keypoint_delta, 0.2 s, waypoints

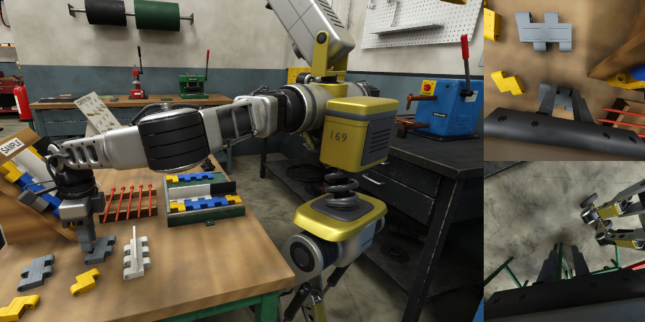R 252 259 1085, 0 100 0, 23 0 -97, 28. L -341 382 506, 0 100 1, -30 -1 96, 30. Base. Camera 412, 1 34 94, 100 -2 0

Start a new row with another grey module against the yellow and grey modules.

L500503500
